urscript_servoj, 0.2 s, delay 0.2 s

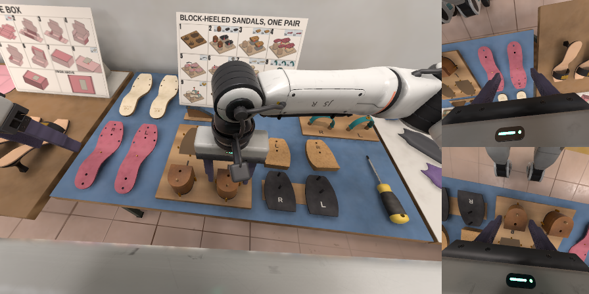R joints 85 16 -87 114 -94 93 -80, 331 -6 67, 0 0 -100, 4 100 0, 76. L joints 128 97 -111 130 89 -92 30, 357 400 148, 27 -1 -96, 6 100 0, 85. Torso joints 359. Head 3 55. Camera 142 3 468, 57 3 -82, 5 -100 0
servoj([1.4814, 0.2764, -1.5151, 1.9941, -1.6393, 1.6312, -1.3932]) # right
rq_move(104) # right
servoj([2.2255, 1.6933, -1.9374, 2.2669, 1.5568, -1.6041, 0.5188]) # left
rq_move(86) # left
set_torso([0.359])
set_head([0.0481, 0.9579])

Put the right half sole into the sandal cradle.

servoj([1.5423, 0.2758, -1.4475, 1.9938, -1.5501, 1.6853, -1.3885]) # right
